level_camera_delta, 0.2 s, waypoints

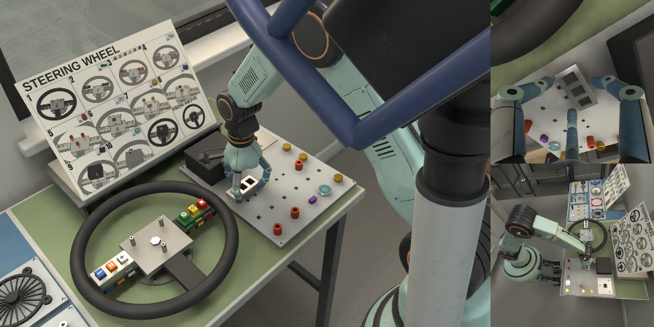R -41 796 781, -1 100 0, 27 0 96, 67, tips 0 -42 147, 36 21 146, -36 21 147. Base. Camera 823, -3 68 74, 100 5 0

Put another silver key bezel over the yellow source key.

R500504500500500500501t500500500i501501500m500500500 B500500500
